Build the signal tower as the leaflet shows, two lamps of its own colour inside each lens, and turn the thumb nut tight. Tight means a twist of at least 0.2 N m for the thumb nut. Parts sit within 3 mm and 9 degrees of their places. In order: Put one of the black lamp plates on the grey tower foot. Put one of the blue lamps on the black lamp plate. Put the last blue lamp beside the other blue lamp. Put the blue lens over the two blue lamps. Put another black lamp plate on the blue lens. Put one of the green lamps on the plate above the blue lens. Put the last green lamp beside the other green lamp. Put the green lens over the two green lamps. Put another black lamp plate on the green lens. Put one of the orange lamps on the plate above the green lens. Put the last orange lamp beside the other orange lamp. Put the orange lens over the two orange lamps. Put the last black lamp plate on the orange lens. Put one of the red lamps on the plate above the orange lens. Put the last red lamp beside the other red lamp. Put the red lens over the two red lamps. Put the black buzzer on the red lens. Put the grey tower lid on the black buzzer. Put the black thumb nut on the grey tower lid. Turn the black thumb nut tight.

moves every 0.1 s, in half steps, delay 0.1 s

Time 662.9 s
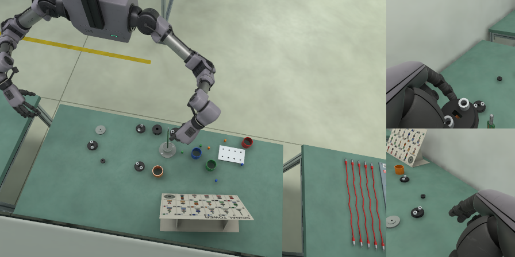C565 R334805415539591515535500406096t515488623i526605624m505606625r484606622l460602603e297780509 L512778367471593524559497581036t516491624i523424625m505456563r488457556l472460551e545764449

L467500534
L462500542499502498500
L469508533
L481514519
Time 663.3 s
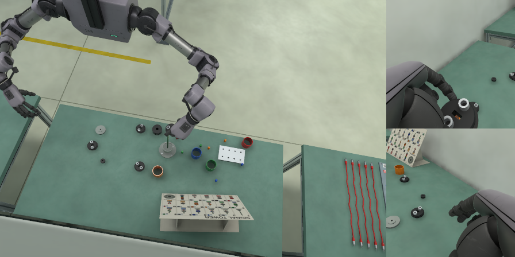C565 R334805415540591515535500406096t515488623i526605624m505606625r484606622l460602603e297780509 L505778374473593524560497580036t516491624i523424625m505456563r488457556l472460551e551759457

L491512508501500502500
hold
hold
hold
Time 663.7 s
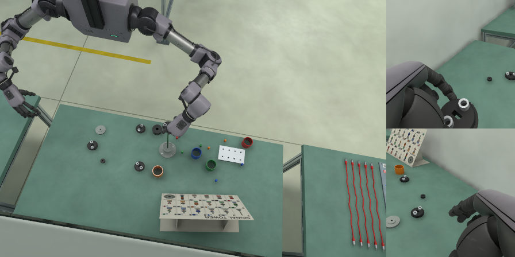C565 R334805415539591515535500406096t515488623i526605624m505606625r484606622l460602603e297780509 L503780376472593525561497580036t516491624i523424625m505456563r488457556l472460551e552758458

hold
L502506499
L502512499
L500514500
L500512500
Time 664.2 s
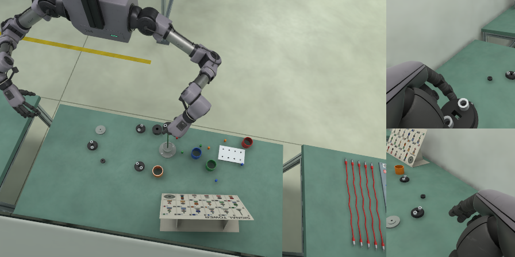C565 R334805415539591515535500406096t515488623i526605624m505606625r484606622l460602603e297780509 L504782376472593525560497580036t516491624i523425625m505456563r488457556l472460551e552759458

L498512501
hold
hold
hold
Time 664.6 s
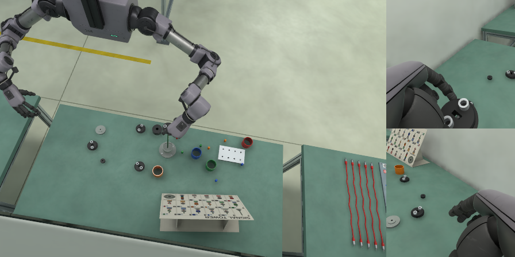C565 R334805415539591515535500406096t515488623i526605624m505606625r484606622l460602603e297780509 L503783376472593525560497580036t516491624i523424626m505456563r488457556l472460551e551760459

L500512500
L500526500
L500532500
L500532500
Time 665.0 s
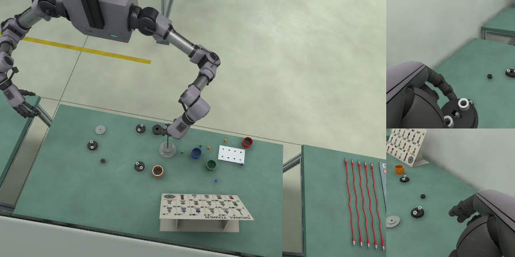C565 R334805415539591515535500406096t515488623i526605624m505606625r484606622l460602603e297780509 L503788376472593525561497580036t516491624i523424626m505456563r488457556l472460551e551762459

L500538500
L500548500
L502572499
L502594499
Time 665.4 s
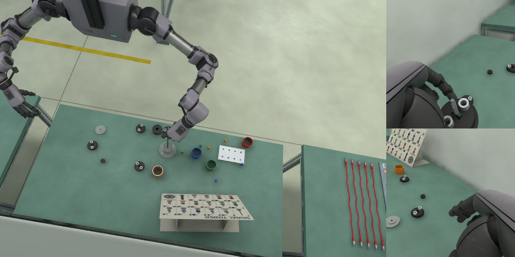C565 R334805415539591515535500406096t515488623i526605624m505606625r484606622l460602603e297780509 L503796376472593525561497580036t516491624i523424626m505456563r488457556l472460551e549765460

L500604500
L500606500
L500606500
L500604500
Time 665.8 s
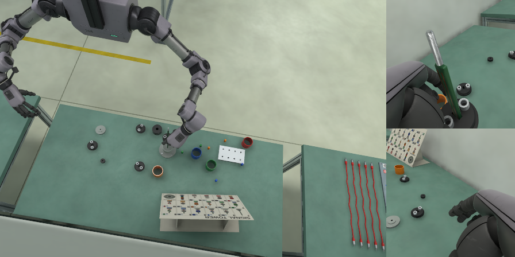C565 R334805415539591515535500406096t515488623i526605624m505606625r484606622l460602603e297780509 L503821376472593525561497580036t516491624i523424626m505456563r488457556l472460551e539782463

L500604500
L500598500
L500578500
L500558500
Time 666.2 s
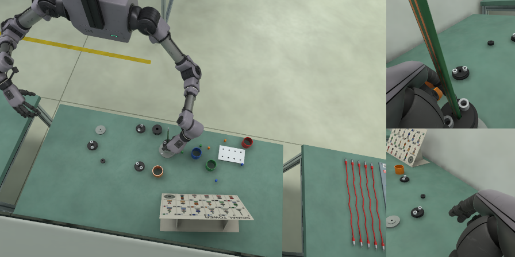C565 R334805415539591515535500406096t515488623i526605624m505606625r484606622l460602603e297780509 L503842376472593525561497579036t516491624i523424626m505456563r488457556l472460551e529792463

L502536499
L502524499
L500512500
hold
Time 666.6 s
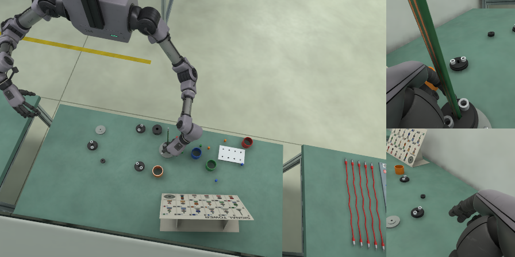C565 R334805415539591515535500406096t515488623i526605624m505606625r484606622l460602603e297780509 L503848376472593525561497580036t516491624i523424626m505456563r488457556l472460551e526794462

hold
Lt501483499i498517497
Lt500494500i499506499
L502498499t500501500i500499500
hold
Lt500501500
L502496499i500499500
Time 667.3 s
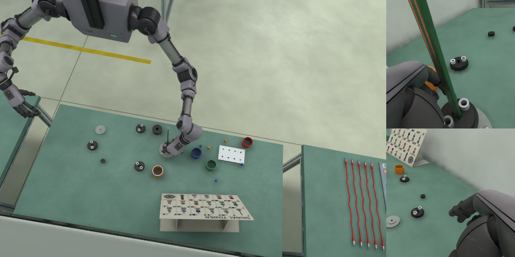C565 R334805415539591515535500406096t515488623i526605624m505606625r484606622l460602603e297780509 L503848376472593525560497580039t516492624i523422626m505456563r488457556l472460551e526794462

L504484495t500503500i500498500
L512472488t500505500i501491500m500501503r500501503l500501502
L530470472t500507500i501489500m500500506r500502506l500501504
L542474461t500504500m500500506r500503507l500501504
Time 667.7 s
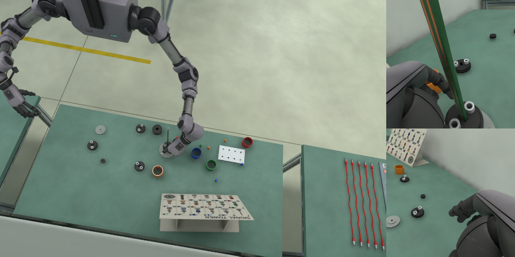C565 R334805415539591515535500406096t515488623i526605624m505606625r484606622l460602603e297780509 L506843373472593525560497580047t516497624i524414626m505456566r488458559l473461553e528792459

L541480459t499500500m500500506r500502506l500501505
L531488470t500498500m500501505r500501504l500501504
L517494485l500501503
Lm500500502
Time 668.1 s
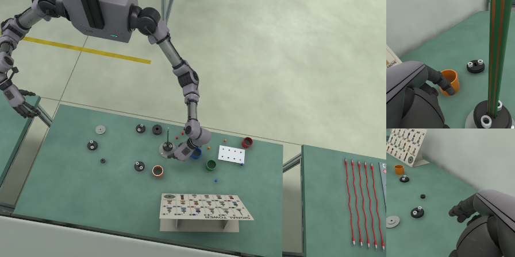C565 R334805415539591515535500406096t515488623i526605624m505606625r484606622l460602603e297780509 L513840366472593525561497580049t515498624i524410626m505457573r489460565l473462558e527788451

Lt500499500r500500501l500500501
hold
L502500499500498500500t500498500i500501500
L513502499500494500500t500495500i500505500
L531504500499486498500t500492500i499508500
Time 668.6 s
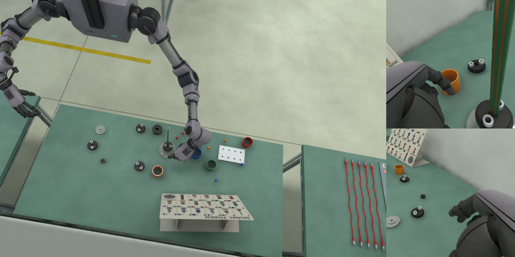C565 R334805415539591515535500406096t515488623i526605624m505606625r484606622l460602603e297780509 L514840366472593524560497580047t515496624i524411626m505457574r489460566l473462559e527788452

L556506499499476498500t500490500i499510500
L574506499499468498500t500489500i499511500
L586508499501464497500t500490500i499511500
L586508499500462496500t500492500i499511500
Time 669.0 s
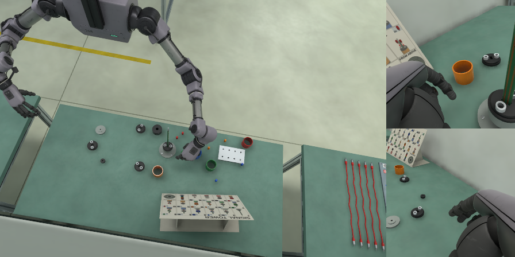C565 R334805415540591515535500406096t515488623i526605624m505606625r484606622l460602603e297780509 L524841366470593520546496589032t515486624i523422626m505457574r489460566l473462559e532785455

L584508500498462497500t500493500i500505500
L584508500498462497500t500502500i500502500
L584508500498462497500t500496499i499508498m500500499r500500499l500500499
L583508499498462497500t499500500i500502500m500500501r500499500l500500501
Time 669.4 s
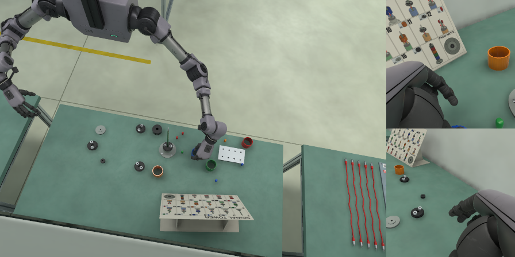C565 R334805415540591515535500406096t515488623i526605624m505606625r484606622l460602603e297780510 L545843366467594509516496599020t515479624i522431626m505457574r489460566l473462559e540780460

L583508499498464497500t500496500m500500501l500500501
L585508498500462496500t500495499i500503499m500500501l500501500
L583508499500462496500t501487497i499512496m500500497r500500497l500500497
L579508499498464497500t500499500i500498500m500500499r500501500l500500499
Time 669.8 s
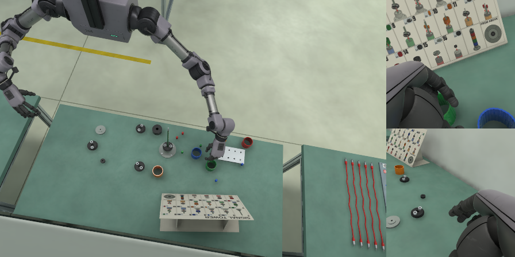C565 R334805415540591515535500406096t515488623i526605624m505606625r484606622l460602603e297780510 L563845365468595499488497599012t515474624i522437625m505457574r489459566l473463559e541778459

L561506500499472498500m500500501l500500501
L539504499501482497500
L521502499501490497500m500500501
hold
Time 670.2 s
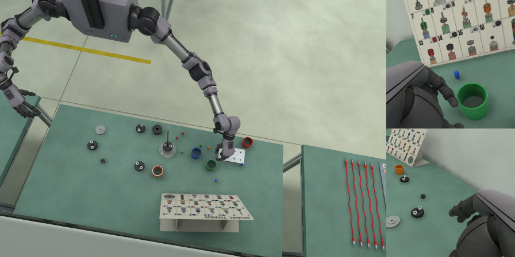C565 R334805415539591515535500406096t515488623i526605624m505606625r484606622l460602603e297780510 L575846365470595493471497596014t515474624i522433625m505457574r489460566l473463560e541777457

hold
hold
B500501500
B500508500
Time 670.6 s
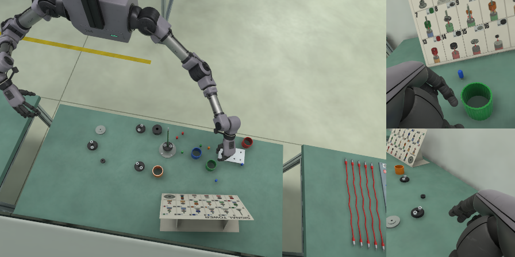C565 R334805415539591515535500406096t515488623i526605624m505606625r484606622l460602603e297780509 L575846365470595493470497595014t515474624i522433625m505457574r489460566l473463560e541777458

B500521500
B500535500
B500547500
B500556500
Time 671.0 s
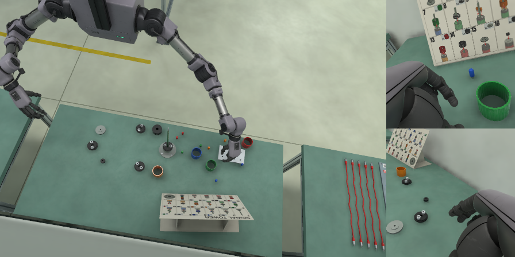C565 R344805413539591515535500406096t515488623i526605624m505606625r484606622l460602603e305780508 L585846363470595493470497595014t515474624i522433625m505457574r489460566l473463560e549777456

B500560500
B500561501
B500556501
B500547500
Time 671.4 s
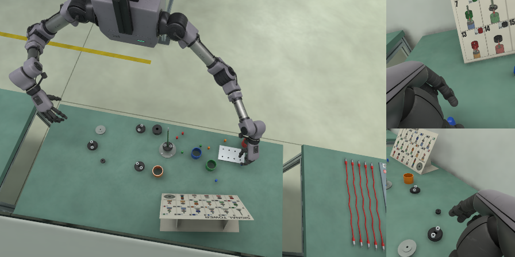C565 R373805408540591515535500406096t515488623i526605624m505606625r484606622l460602603e336780503 L614846359470595493470497595014t515474624i522433625m505457574r489460566l473463560e580777451

B500534500
B500521500
B500507500
hold
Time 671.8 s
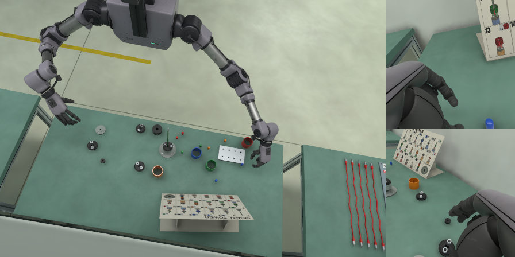C565 R384805407540591515535500406096t515488623i526605624m505606625r484606622l460602603e346780501 L625845357470595493470497595014t515474624i522433625m505457574r489460566l473463560e590777450

hold
hold
hold
hold
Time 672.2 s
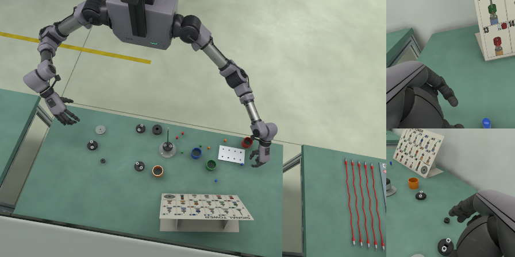C565 R383805407539591515535500406096t515488623i526605624m505606625r484606622l460602603e345780501 L624846357470595493470497595014t515474624i522433625m505457574r489460566l473463560e589777450

hold
hold
hold
L487508498
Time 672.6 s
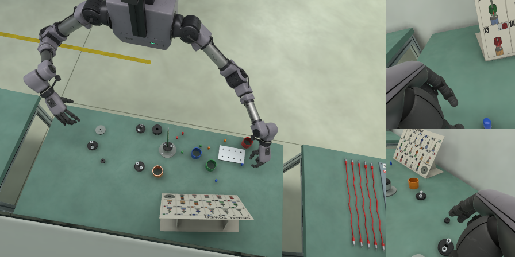C565 R383805407539591515535500406096t515488623i526605624m505606625r484606622l460602603e345780501 L624846357470595493470497595014t515474624i522433625m505457574r489460566l473463560e589777450

L473520498
L455536499
L450546498
L462544500
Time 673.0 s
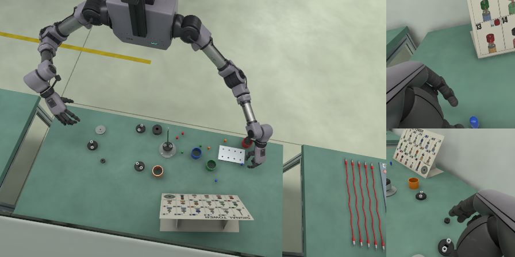C565 R383805407539591515535500406096t515488623i526605624m505606625r484606622l460602603e346780501 L617851357470595493470497595014t515474624i522433625m505457574r489460566l473463560e588780451

L480534498
L495518499
hold
hold
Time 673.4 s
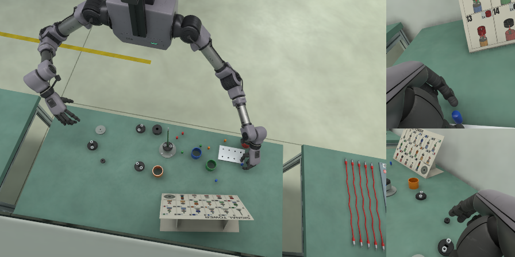C565 R383805407539591515535500406096t515488623i526605624m505606625r484606622l460602603e346780501 L613857356470595493470497595014t515474624i522433625m505457574r489460566l473463560e584785451

hold
Lt500497500i500502500
Lt500496500i500504500
Lt500496500
Lt500496500i500504500
Li500504500
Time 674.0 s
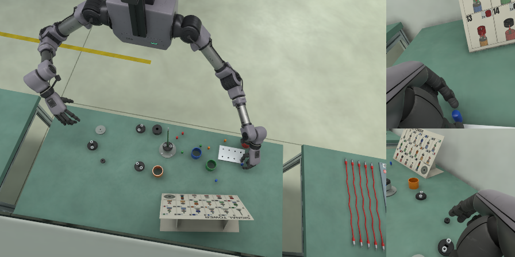C565 R383805407539591515535500406096t515488623i526605624m505606625r484606622l460602603e346780501 L613857356470595493470497595009t515470624i522436625m505457574r489460566l473463560e584785451

Lt500497500i500504500
Lt500497500i500504500
Lt500497500i500504500
Lt500497500i500504500
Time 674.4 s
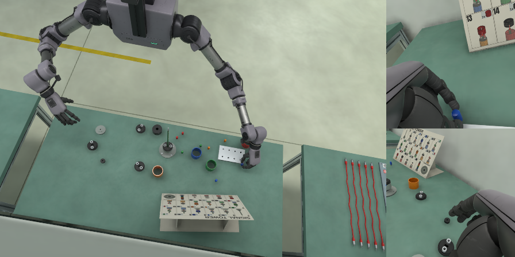C565 R383805407539591515535500406096t515488623i526605624m505606625r484606622l460602603e345780501 L613857356470595493470497595003t515467624i522441625m505457574r489460566l473463560e584785451

Lt500499499i500502499
Lt501497499i500503499m500500497r500499498l500499498
Lt501495499i500504499r500500497l500500497
L500490500m500500497r500500497
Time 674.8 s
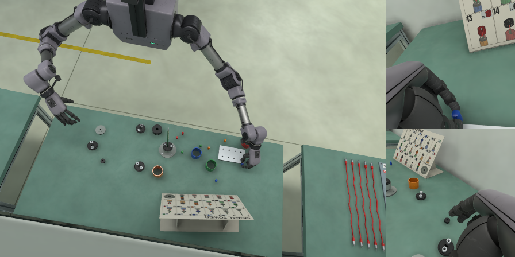C565 R383805407539591515535500406096t515488623i526605624m505606625r484606622l460602603e345780501 L613857356470595493470497595002t515466624i521442625m505457573r489460565l473462558e584785451

L500474500t500495499m500500497r500500497l500500498
L491458501500502500500i500505498m500500497r500499498
L470444504500504500500l500499499
L441448510500508500500
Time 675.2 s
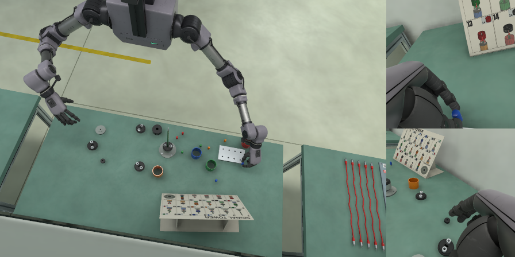C565 R383805407540591515535500406096t515488623i526605624m505606625r484606622l460602603e345780501 L612851357470595494471497596001t514466624i521442626m505456569r489459561l473462556e589782457

L418468515498510501500
L401480518499510503500
L395486519501512502500
L397486518501512502500
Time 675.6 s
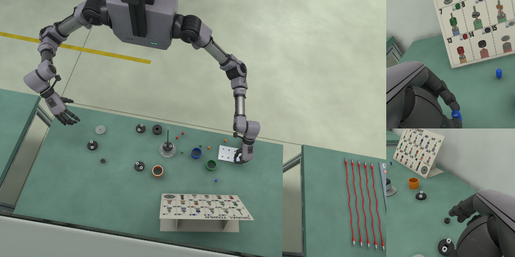C565 R383805407539591515535500406096t515488623i526605624m505606625r484606622l460602603e345780501 L593844360470595495477498597001t514466624i521443625m505457569r489459561l473462556e591782467

L400484516499512503500
L397484518501512502500
L398486517500512500500
L395484517500512500500
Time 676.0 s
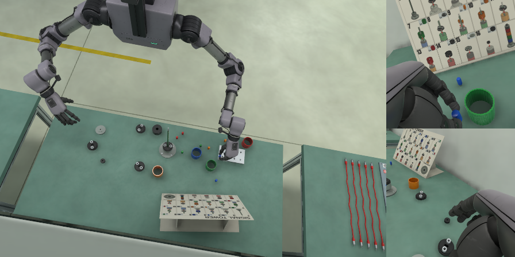C565 R383805407539591515535500406096t515488623i526605624m505606625r484606622l460602603e346780501 L571840364470595498486497599001t514466624i521443625m505457569r489459561l473462556e587788471

L397484518501512502500
L397484518501512502500
L398486517500512500500
L395486517500512500500t502496499l500500499
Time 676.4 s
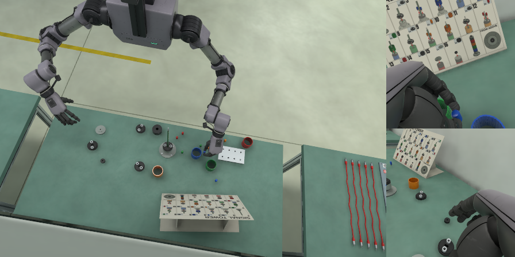C565 R383805407539591515535500406096t515488623i526605624m505606625r484606622l460602603e346780501 L549837368470595501494498600001t514466624i521443625m505457569r489459561l473462556e574800473

L395484517501512502500
L398484517501510502500
L400484516500510500500
L415488514500510500500
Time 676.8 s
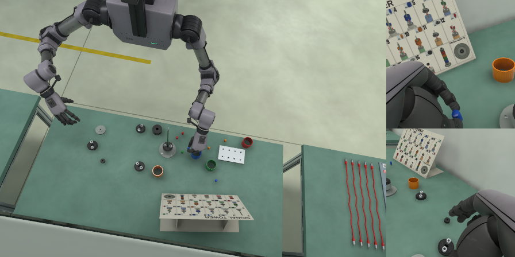C565 R383805407539591515535500406096t515488623i526605624m505606625r484606622l460602603e346780501 L527834372470595503502498600001t515466624i521443625m505457569r489459561l473462555e550811473

L436490511500508500500
L466494506
L488498503503502501500
hold
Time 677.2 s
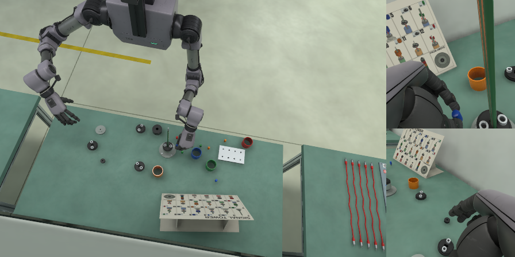C565 R382805407539591515535500406096t515488623i526605624m505606625r484606622l460602603e346780501 L515832374470595504506498600001t515466624i521443625m505457569r489459561l473462555e537814472

hold
hold
L481504507
L463510513
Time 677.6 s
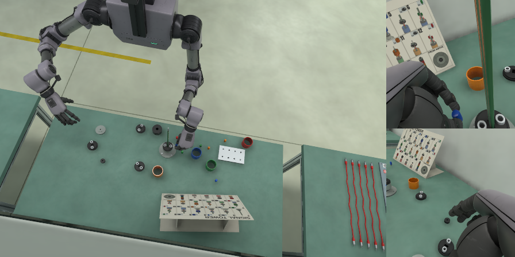C565 R383805407539591515535500406096t515488623i526605624m505606625r484606622l460602603e346780501 L516832374470595505506497600001t515466624i521443625m505457569r489459561l473462555e537814472

L462520514502500499500
L472528512
L488520507
hold
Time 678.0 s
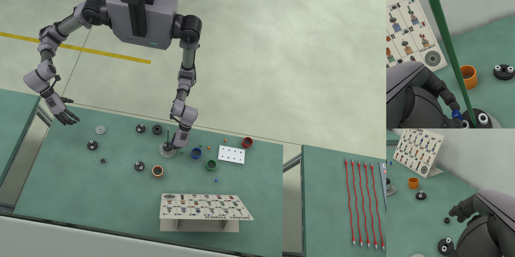C565 R382805407539591515535500406096t515488623i526605624m505606625r484606622l460602603e345780501 L508836376470595506507496600001t515466624i521443625m505457569r489459561l473462555e526815475

hold
hold
L499506498
L499514498
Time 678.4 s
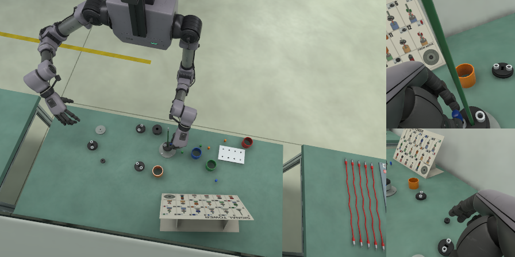C565 R383805407539591515535500406096t515488623i526605624m505606625r484606622l460602603e346780501 L508837377470595506507496600001t515466624i521443625m505457569r489459561l473462555e525815475

L500518500
L500516500
L500510500
hold
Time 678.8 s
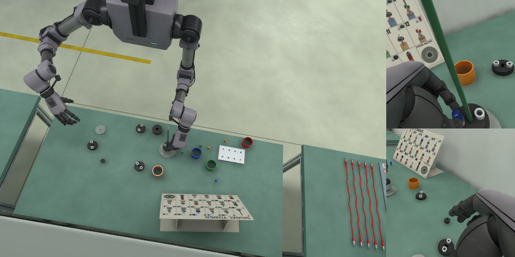C565 R383805407539591515535500406096t515488623i526605624m505606625r484606622l460602603e346780501 L508840376470595506507496600001t515466624i521443625m505457569r489459561l473462555e525815476

hold
Rm500499500
Rm500485500r501492501l500498501
Rm500453485r503462496l504480506
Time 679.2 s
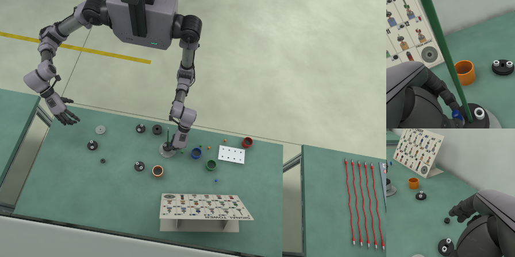C565 R383805407539591515535500406096t515488623i526605624m505602625r484604622l460602603e346780501 L508840376470595506507496600001t515466624i521443625m505457569r489459561l473462555e525815476

Ri500499500m500445465r505438470l511449497
Rm500460454r504448450l512440470
Rm500484465r501475455l507461452
Rr500496475l502487464
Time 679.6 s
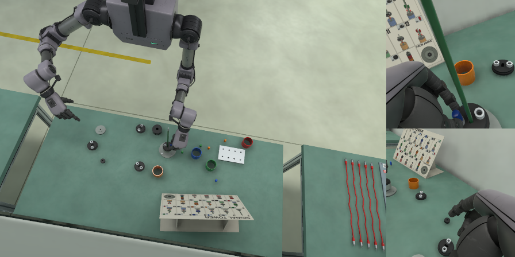C565 R383805407539591515535500406072t515488623i526604625m505545580r489540576l473537577e345780501 L508840376470595506507496600001t515466624i521443625m505457569r489459561l473462555e525815476

hold
Rm500499499r500500496l500500496
R504502491t500503501i499492501r500500498l500501497 Lt500498500i500502500
R512502477499502503500t500507501i499489501 L500500500t499500500i500501500
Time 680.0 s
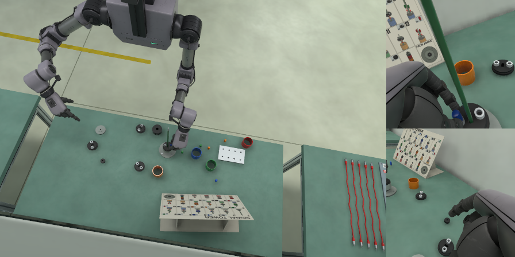C565 R382805407539591515535500406071t515488623i526604625m505544575r489540567l473537561e345780501 L508840376470595506507496600001t515466624i521443625m505457569r489459561l473462555e525815476

R525504452499504503500t500509501i499488501 L502498499t500501500i500499500
R538508423499504505500t500510500i499490500
R548510405500506507500t500510500i499490500 Lt501501500i500499500
R552510401500506507500t500511500i499489500 Lt500501500i500499500
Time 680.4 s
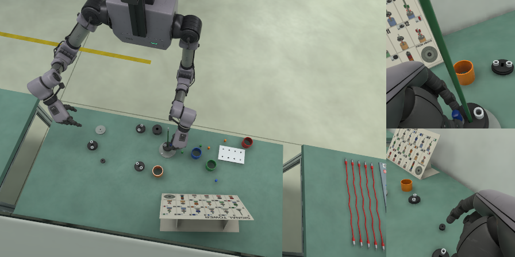C565 R390807391537592513532500405049t515501624i524587626m505543575r489540566l473537560e370800480 L508840376470595506506496600004t515468625i521441626m505457569r489459561l473462555e525815476

R550510402501506509500t500511500i499489500 L503496498t500505500i500495500
R550510402499506510500t500511500i499489500 L511490495t500506500i501492500m500500503r500500502l500500502
R551510403499506510500t500511500i499489500 L530478489m500500504r500501504l500501503
R551512403499506510500t500510500i500495500 L550470482m500500504l500501504
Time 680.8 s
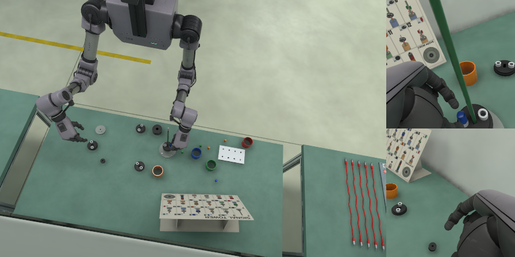C565 R400809370533594511527502404028t515514624i523573626m505543575r489540566l473537560e397802456 L511838375470595506506496600013t515473625i522434626m505457571r489460563l473462556e530815474

R545510416498506508500t500508500i500495500 L555460478m500500503r500500503
R531506439t500508500i500497500 L545448482
R516504465499504505500t500507498i499488497m500500499r500500499l500500499 L525450492r500500501
Rt500499500i500499500r500500499 L510460497
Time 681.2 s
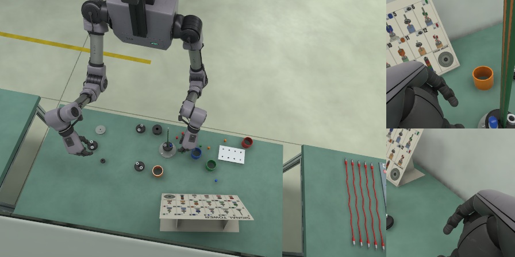C565 R407811357530595510524503403014t515525624i522565625m505543574r489540566l473537560e408797445 L521828372470595505507496600014t515474625i522433626m505457574r489460566l473463559e546812468

Rt500500501r500501500 L502476499
Rt500505499i500497499
R500500500t501520495i498482494m500500497r500500497l500501498
Rt500501500i500502500m500500501r500499500l500500501 L500500500
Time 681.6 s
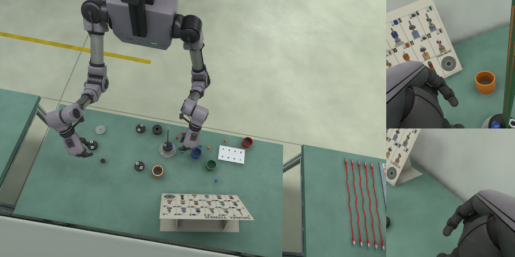C565 R407811356529595510524503403010t515528624i522562624m505543574r489541566l473537559e409797445 L521824372470595506507496600014t515474625i522433626m505457574r489460566l473463559e547811467

Rl500500501
Rt499490503m500500502r500500502 B500501500
Ri500504501 B499507500
B499515500
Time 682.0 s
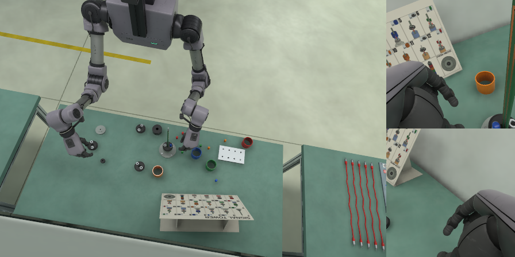C565 R408811356529595510524503403014t515526625i522567625m505543574r489540566l473538559e410797445 L521825372470595506507496600014t515474625i522433626m505457574r489460566l473463559e548811467

B498524500
B498531500
B497538500
B497544500
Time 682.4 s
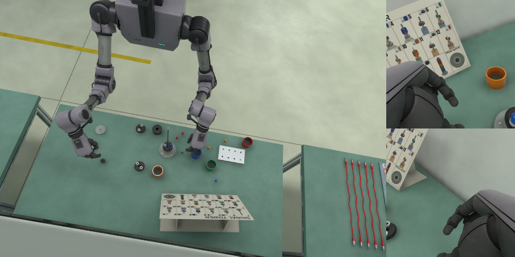C565 R421811355529595510524503403015t515526625i522567625m505543574r489540566l473538559e423797444 L534824370470595506507496600014t515474625i522433626m505457574r489460566l473463559e561811466

B496551500
B496556501
B495560501
B495565500
